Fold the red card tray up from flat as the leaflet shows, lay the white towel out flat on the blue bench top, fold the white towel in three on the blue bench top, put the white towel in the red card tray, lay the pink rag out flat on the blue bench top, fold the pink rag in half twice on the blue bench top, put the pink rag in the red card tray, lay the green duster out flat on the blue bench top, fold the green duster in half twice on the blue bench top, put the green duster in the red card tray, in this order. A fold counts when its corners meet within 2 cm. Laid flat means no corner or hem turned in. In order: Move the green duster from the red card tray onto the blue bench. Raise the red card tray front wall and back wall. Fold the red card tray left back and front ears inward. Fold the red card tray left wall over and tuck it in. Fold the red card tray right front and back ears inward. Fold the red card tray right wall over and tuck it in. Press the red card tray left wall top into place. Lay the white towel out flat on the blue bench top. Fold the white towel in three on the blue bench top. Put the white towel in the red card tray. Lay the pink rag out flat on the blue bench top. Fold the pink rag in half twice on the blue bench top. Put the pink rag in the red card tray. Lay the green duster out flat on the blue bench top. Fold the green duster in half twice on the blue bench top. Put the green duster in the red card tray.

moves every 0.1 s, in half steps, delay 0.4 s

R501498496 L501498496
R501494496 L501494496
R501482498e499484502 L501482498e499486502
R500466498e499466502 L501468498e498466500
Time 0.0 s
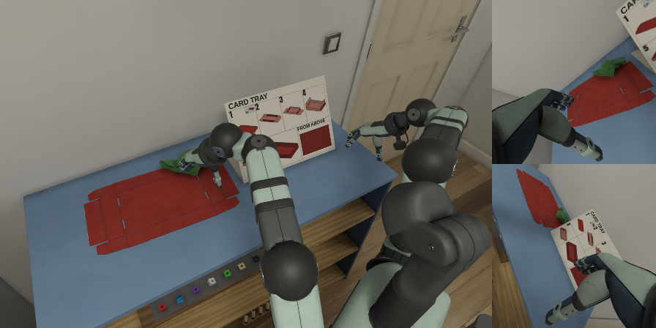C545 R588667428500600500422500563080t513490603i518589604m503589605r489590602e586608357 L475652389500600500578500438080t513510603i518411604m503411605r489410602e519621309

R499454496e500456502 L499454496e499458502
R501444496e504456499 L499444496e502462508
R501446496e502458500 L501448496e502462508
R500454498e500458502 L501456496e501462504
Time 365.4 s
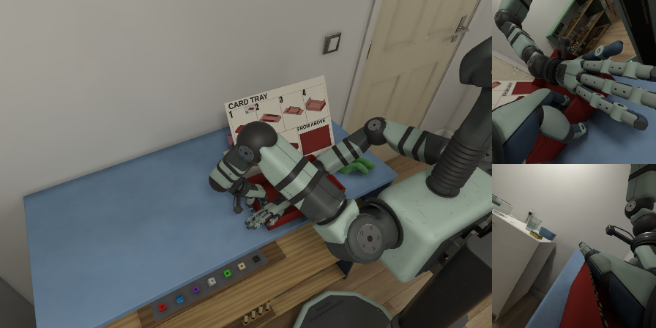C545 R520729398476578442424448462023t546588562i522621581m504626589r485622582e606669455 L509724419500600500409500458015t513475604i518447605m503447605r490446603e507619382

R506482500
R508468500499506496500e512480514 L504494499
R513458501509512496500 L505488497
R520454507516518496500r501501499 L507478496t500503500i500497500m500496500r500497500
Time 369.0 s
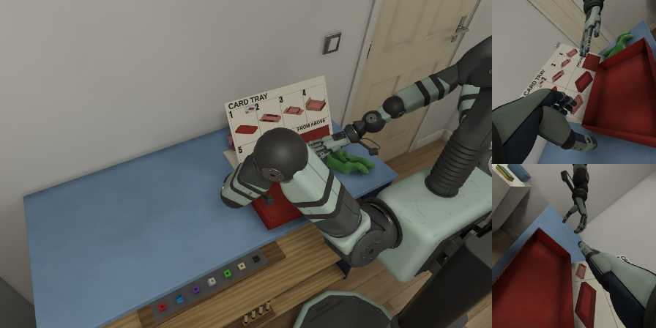C545 R565695446472596496405472488025t551585564i522619584m504625590r485621583e662620463 L508691416507597525475526407061t512498605i518424605m503424605r489424602e516597349

Rt462461505r502484508
Rt483481497r501490504
Rt491492498
R513494517501506504500t494497499i500499500m500498500r500497501
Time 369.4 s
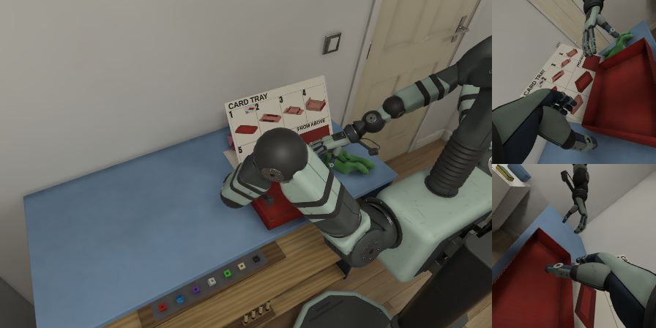C545 R565695446472596496405472488072t535508606i518592603m504594605r488600598e662620463 L508692416507597525475526407061t512498605i518424605m503424605r489424602e516597349

R532488552502518510500r500498500
R551486578501526514500t498502501i500498501m500497500r500497500
R559486586502528516500r500498500e595544491
R561486586502530516500i500498501m500498500r500498500 Le502500510
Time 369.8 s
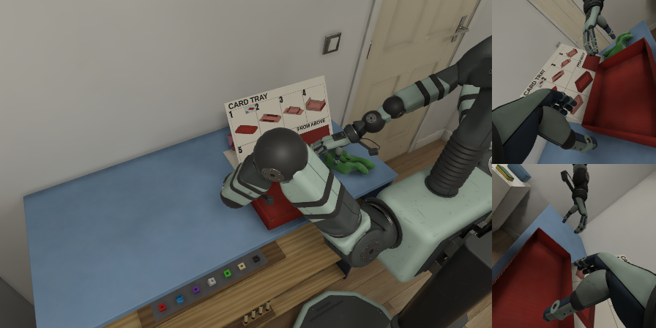C545 R565694448471596497405471490080t514490603i517589604m504590605r489590602e664621463 L508692416507597525475526407061t512498605i518424605m503424605r489424602e516597349

R560488582502530516500
R557486579502528516500t500502501r500498500
R559486578502528516500t500507502i500497501m500499500 L500500498
R548488558501522512500t500501500i500499500
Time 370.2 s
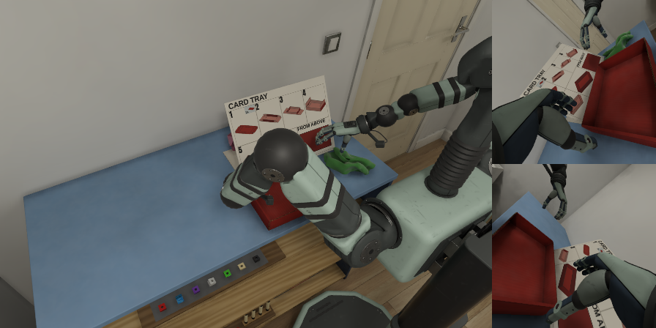C545 R577691466461592505409461509080t512492604i517587605m504587605r490588602e683629461 L508691416507597525475526407061t512498605i518424605m503424605r489424602e517597349

R523494525501512506500m500499500
hold
R498500499500500500500
hold
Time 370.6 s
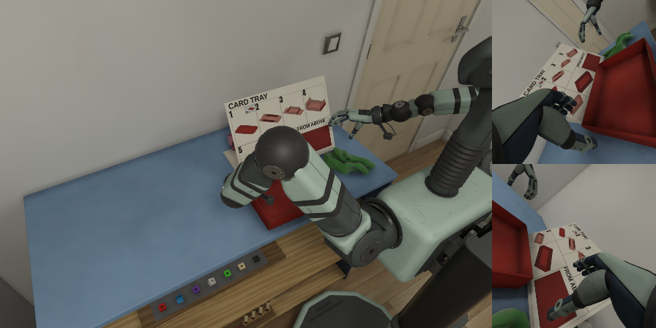C545 R588688483453587515417450526076t512496605i517584606m504586605r490586602e698638455 L508691416507597525475526407061t512498605i518424605m503424605r489424602e517597350

R501498498
B500499500
B500494501
B499487502
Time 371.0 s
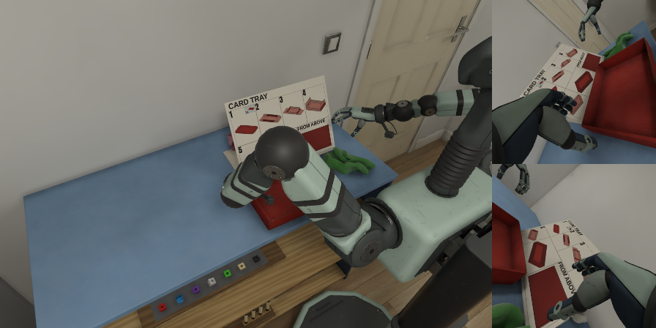C545 R588688484452587515418450527078t512493604i517582606m504586605r490586602e698638455 L508692416507597525475526407061t512498605i518424605m503424605r489424602e517597350

B499481503
B499475504
B499468505
B498462506
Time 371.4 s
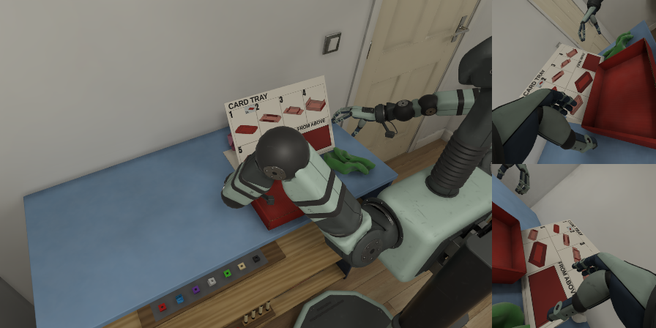C545 R590688484453587515418450527078t512493604i517582606m504586605r490586602e701638456 L509692416507597525475526407061t512498605i518424605m503424605r489424602e519597351

B498458507
B498453507
B498447508
B498444509
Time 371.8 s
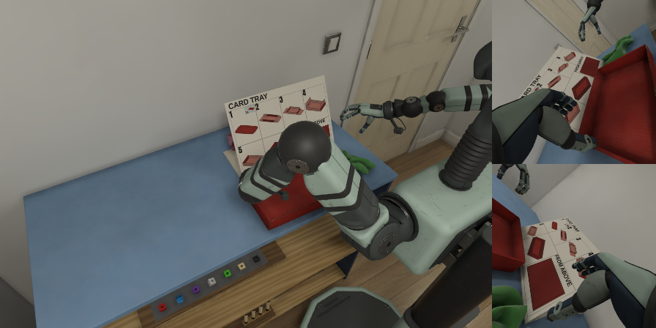C545 R600688490452587515417450526078t512493604i517582606m504586605r490586602e711638464 L521692421507597525476526406061t512498605i518424605m503424605r489424602e532597355

B498440509
B498437510
B497435510
B497434511
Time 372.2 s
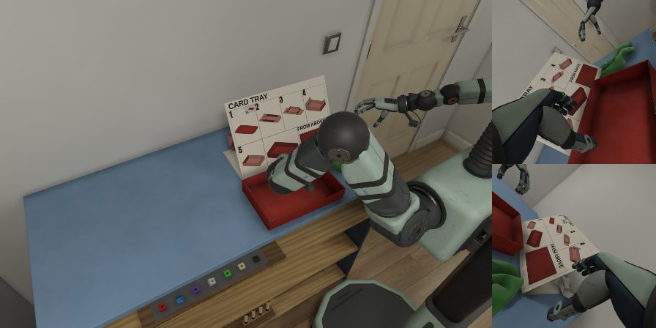C545 R617688500452587514417450524078t512493604i517582606m504586605r490586602e728638477 L539692429506597525479526406061t512498605i518424605m503424605r489424602e551597364

B498433511
B498431511
B497433510
B497433510
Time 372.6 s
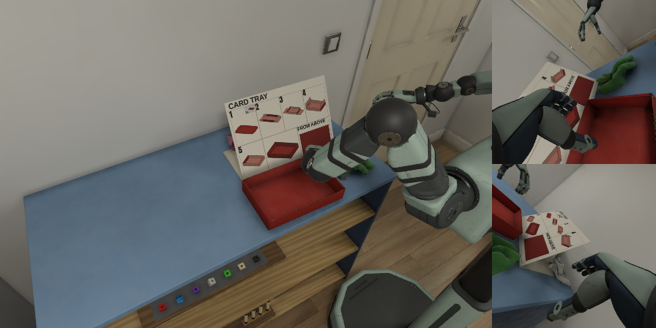C545 R638688513451587512416450521078t512493604i517582606m504586605r490586602e750638493 L563691440505597525482526405061t512498605i518424605m503424605r489424602e576597375

B497434510
B498436510
B498439510
B498443509
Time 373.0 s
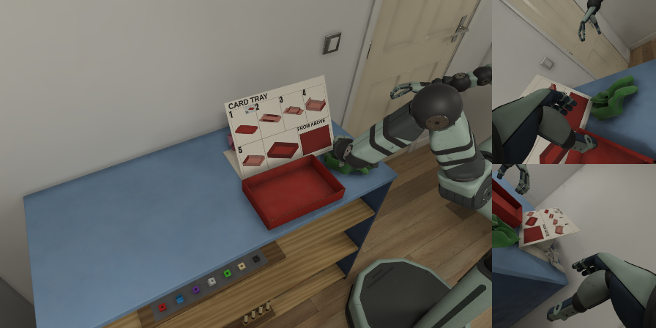C545 R660688528451587510415450518078t512493604i517582606m504586605r490586602e772638511 L587691453504597525485526405061t512498605i518424605m503424605r489424602e602597387

B498448508
B498452508
B498456507
B498461506
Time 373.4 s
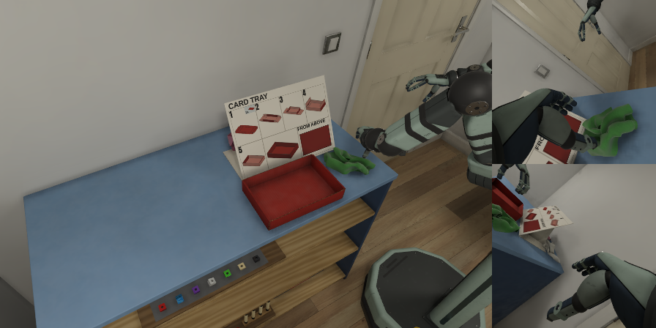C545 R679688542451586509415450516078t512493604i517582606m504586605r490586602e791638528 L608691464503597525488526404061t512498605i518424605m503424605r489424602e625597400

B499466505
B499472504
B499479503
B499486503
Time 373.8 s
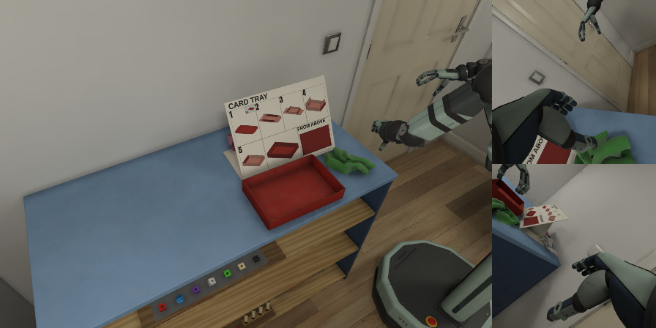C545 R692688552450586508415450514078t512493604i517582606m504586605r490586602e805638541 L623691473503597526490526404061t512498605i518424605m503424605r489424602e642597409

B500493502
hold
hold
hold
